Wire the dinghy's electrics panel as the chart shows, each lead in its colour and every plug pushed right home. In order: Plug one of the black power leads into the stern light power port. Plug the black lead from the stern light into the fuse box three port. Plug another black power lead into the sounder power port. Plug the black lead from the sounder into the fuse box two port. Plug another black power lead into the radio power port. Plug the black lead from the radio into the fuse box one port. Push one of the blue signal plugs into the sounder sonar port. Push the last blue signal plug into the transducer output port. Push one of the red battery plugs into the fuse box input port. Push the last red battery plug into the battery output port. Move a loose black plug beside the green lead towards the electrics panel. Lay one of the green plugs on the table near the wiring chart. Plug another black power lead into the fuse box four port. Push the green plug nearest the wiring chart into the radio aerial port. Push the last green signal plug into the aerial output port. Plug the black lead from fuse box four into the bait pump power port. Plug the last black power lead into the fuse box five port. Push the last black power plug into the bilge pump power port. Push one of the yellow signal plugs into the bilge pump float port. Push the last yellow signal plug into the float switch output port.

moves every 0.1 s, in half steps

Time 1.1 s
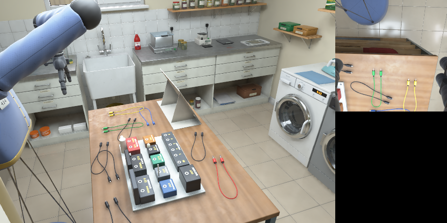C530 R348639582499600500474500597152t500408677i515590678m485590678e420532504

R497498499
R497494499
R497486499e504490498
R497474499e504476498
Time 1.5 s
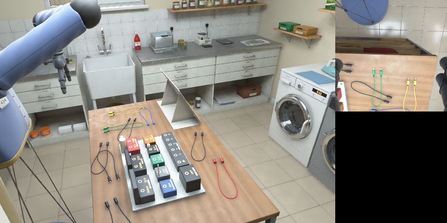C530 R348637582499600500474500597152t500408677i515590678m485590678e420531503

R497462499e504464498
R497452499e503458496
R498444501e502452495
R497448499e502454495
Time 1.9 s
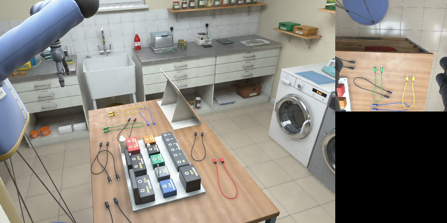C530 R348626582499600500474500597152t500408677i515590678m485590678e420521503

R497454499e503460496
R499460498e504466498
R497460499e504464498
R497460499e504462498
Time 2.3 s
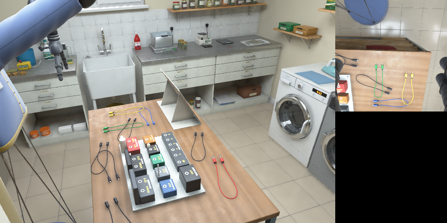C530 R348617582499600500474500597152t500408677i515590678m485590678e420512503

R497458499e504460498
R497456499e504460498
R497454499e504458498
R497454499e504458498
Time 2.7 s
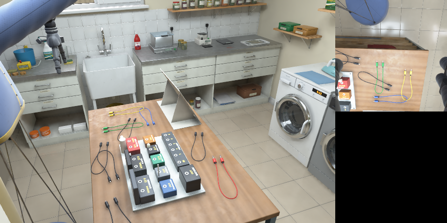C530 R348607582499600500474500597152t500408677i515590678m485590678e420503503

R497456499e504458498
R497458499e504460498
R497464499e504464500
R497474499e504474500
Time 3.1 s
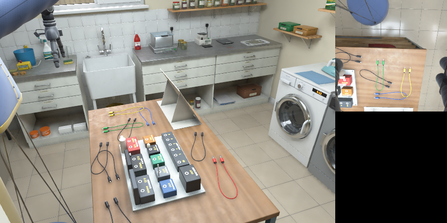C530 R348599582499600500474500597152t500408677i515590678m485590678e420493503

hold
hold
hold
hold
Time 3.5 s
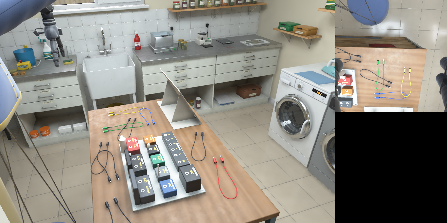C530 R348599582499600500474500597152t500408677i515590678m485590678e420492504

R497496499
hold
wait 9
B499502499
B498507498
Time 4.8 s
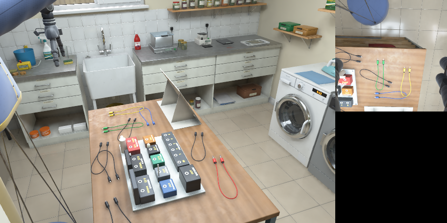C530 R348598582499600500474500597152t500408677i515590678m485590678e420492504

B497513496
B496519494
R495500507 B495524493
B493529492
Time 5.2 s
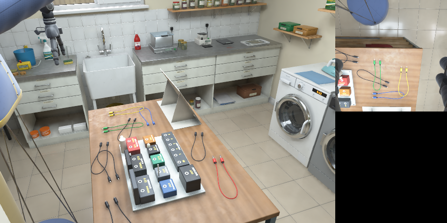C530 R346598590499600500476500597152t500408677i515590678m485590678e417492509

B492535490
B491541488
B490545486
B489548485
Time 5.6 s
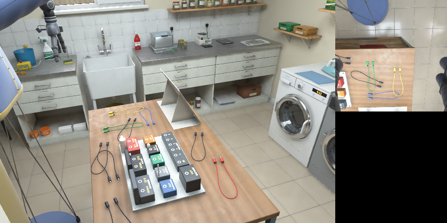C530 R341598604499600500480500598152t500408677i515590678m485590678e409492520

B488552484
B487556484
B486559483
B486561481
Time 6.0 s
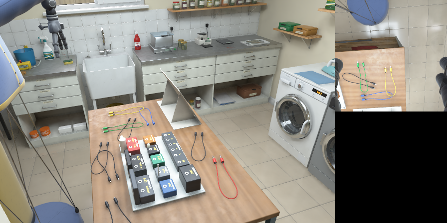C530 R336598624499600500485500599152t500408677i515590678m485590678e400492536

B486563481
B486564481
B486565481
B485566480
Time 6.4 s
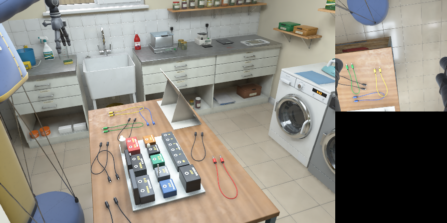C530 R331598647499600500491500600152t500408677i515590678m485590678e390492555

B485564481
B486563482
B486563481
B487560482
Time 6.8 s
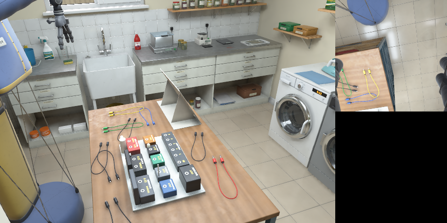C530 R328599670499600500497500600152t500408677i515590678m485590678e381492574

B487557483
B488554484
B488552485
B489548486
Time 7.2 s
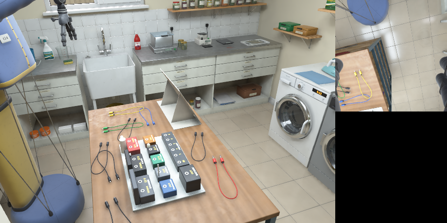C530 R326599689499600500502500600152t500408677i515590678m485590678e374492592

B490543487
B491538488
B492533490
B494528492
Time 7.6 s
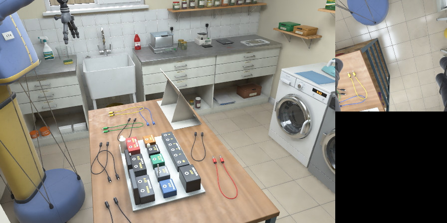C530 R325599703499600500505500600152t500408677i515590678m485590678e370492604

B495523493
B496517494
B497511496
B499506499
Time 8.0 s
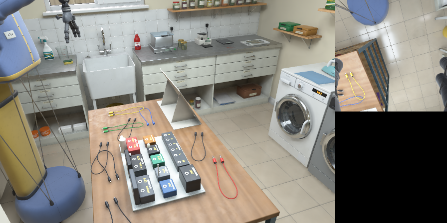C530 R325599708499600500507500600152t500408677i515590678m485590678e368492610

B500503499
B501506495
B501512490
B501518485
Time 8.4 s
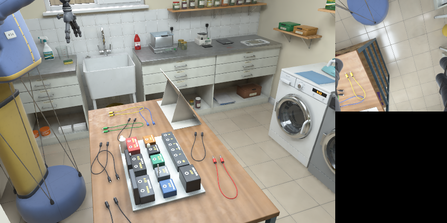C530 R328598709499600501509500600152t500408677i515590678m485590678e368492611

B502524481
B503530477
B504535473
B504540469
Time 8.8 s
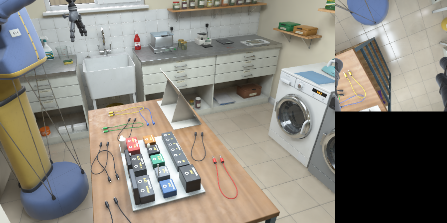C530 R336598716500600500516500599152t500408677i515590678m485590678e369492615

B505545466
B505549463
B506553460
B506556457
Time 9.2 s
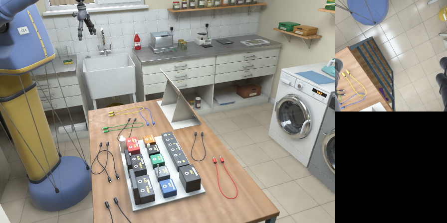C530 R350598725500600500528500596152t500408677i515590678m485590678e370492620

B506559455
B507561454
B508563452
B507563452
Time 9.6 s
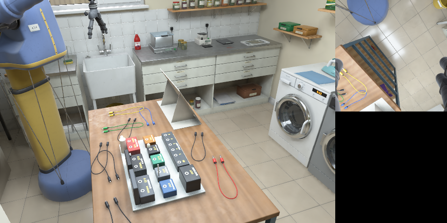C530 R368599735499600500541500591152t500408677i515590678m485590678e373492627

B507564451
B508564450
B508563452
B507561454
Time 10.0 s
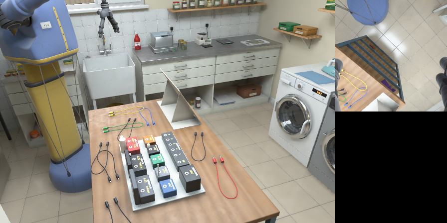C530 R388599741499600500555500584152t500408677i515590678m485590678e377492634

B507559455
B506557456
B506554459
B506550462
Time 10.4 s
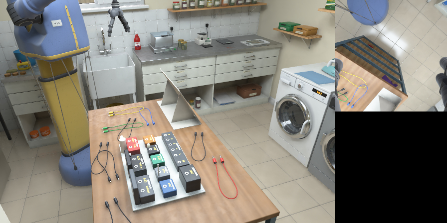C530 R407599744499600500565500576152t500408677i515590678m485590678e382492640

B505546464
B504543467
B504537472
B503532475
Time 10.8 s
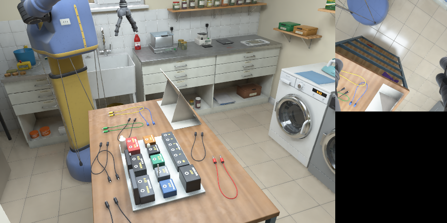C530 R420599745499600500572500569152t500408677i515590678m485590678e385492643

B502527480
B502521484
B502515488
B501509493
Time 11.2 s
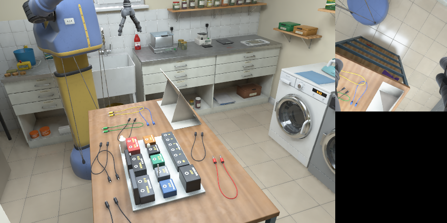C530 R427599745500600500575500566152t500408677i515590678m485590678e387492645

B500504497
B500504498
B500508495
B500512491
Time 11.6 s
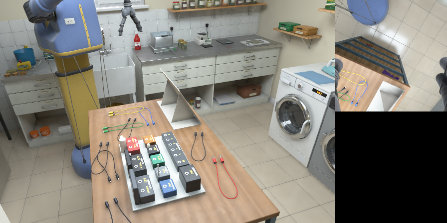C530 R428598744500600501576500565152t500408677i515590678m485590678e388492646

B501517487
B501523483
B501528480
B501533476
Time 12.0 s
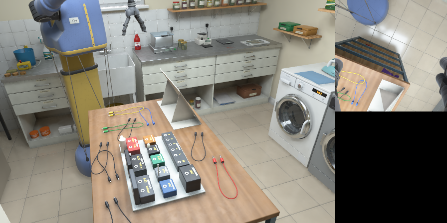C530 R436598745500600501580500560152t500408677i515590678m485590678e390492648

B501538473
B502542470
B502546467
B502549465
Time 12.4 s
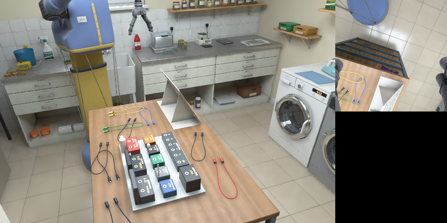C530 R450598744500600501585500552152t500408677i515590678m485590678e395492652

B502553462
B503555460
B503557458
B503561456
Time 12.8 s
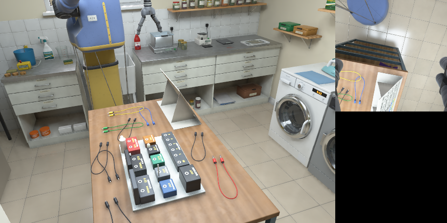C530 R467598741500600501591500541152t500408677i515590678m485590678e401492657

B504563456
B504564455
B503564454
B503564453
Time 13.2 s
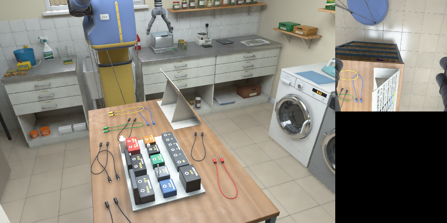C530 R487599735500600501596500528152t500408677i515590678m485590678e409492661

B504564454
B504564454
B504564454
B503563455
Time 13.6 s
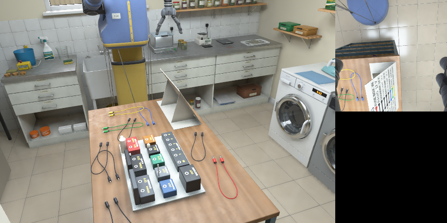C530 R505598727500600501599500514152t500408677i515590678m485590678e417492664

B503560457
B503558458
B503556460
B503553462
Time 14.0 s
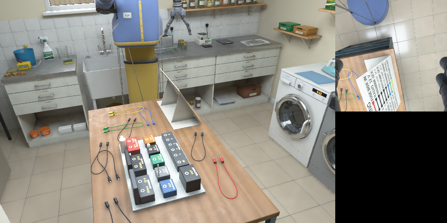C530 R521599717500600501600500501152t500408677i515590678m485590678e425492666

B503550464
B502546467
B501542470
B501538473
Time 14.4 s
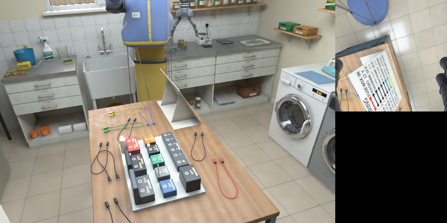C530 R532599708500600501600500491152t500408677i515590678m485590678e432492667

B502533476
B501528479
B501524483
B501519487
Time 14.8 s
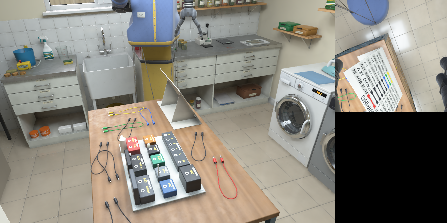C530 R538599702500600501599500485152t500408677i515590678m485590678e436492667

B500514490
B500509494
hold
hold
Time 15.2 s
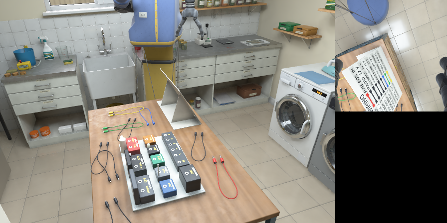C530 R539599700500600501599500484152t500408677i515590678m485590678e438492667

hold
B499502499
B498506496
B496512493
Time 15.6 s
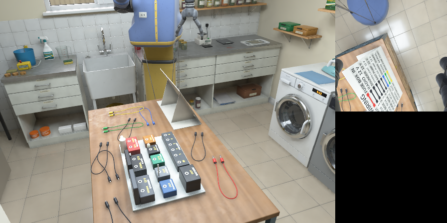C530 R539598700500600501599500483152t500408677i515590678m485590678e439492667

B493519489
B490525485
B488531482
B486537478
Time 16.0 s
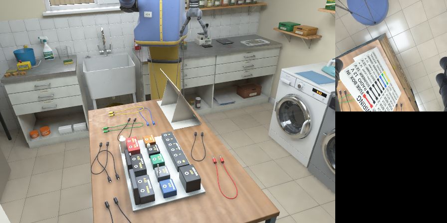C530 R548598700500600501598500478152t500408677i515590678m485590678e445492671

B484543474
B483547473
B481552470
B480556468
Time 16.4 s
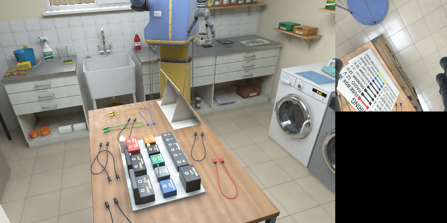C530 R561598697500600501595500470152t500408677i515590678m485590678e455492678

B479559466
B478561464
B478562464
B477564463
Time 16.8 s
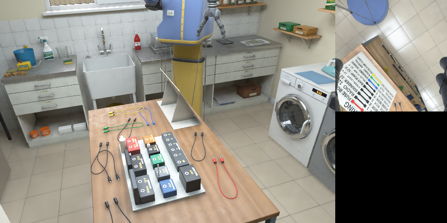C530 R578598692500600500591500459152t500408677i515590678m485590678e470492685

B477564463
B478563464
B478563464
B478560465
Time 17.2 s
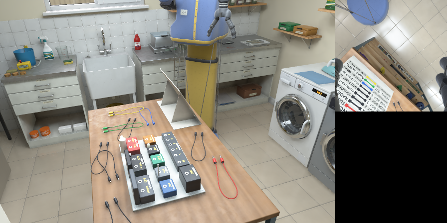C530 R595599685500600501586500449152t500408677i515590678m485590678e487492690

B479557466
B481555468
B482551471
B483547473
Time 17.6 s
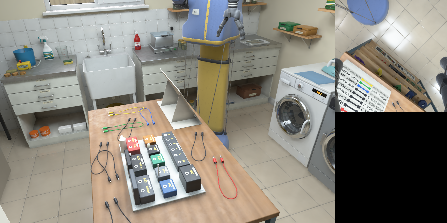C530 R609599678500600501581500441152t500408677i515590678m485590678e501492693

B485542475
B486537478
B488530482
B491524486
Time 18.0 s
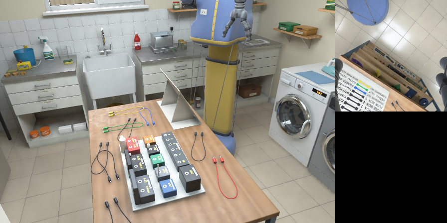C530 R617599672500600501577500436152t500408677i515590678m485590678e511492695

B494518490
B496512494
B498505497
B500502499
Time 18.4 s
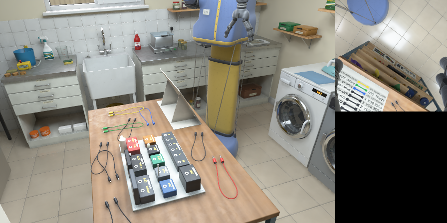C530 R619599671500600501576500435152t500408677i515590678m485590678e515492695

B500503499
B501506498
B502509497
B502512496
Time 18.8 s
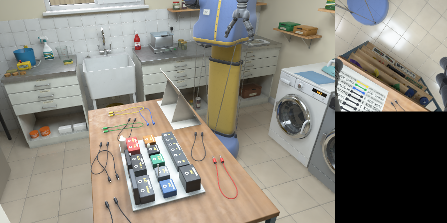C530 R620598669501600500576500434152t500408677i515590678m485590678e516492694

B502515496
B502518495
B502521494
B503524493
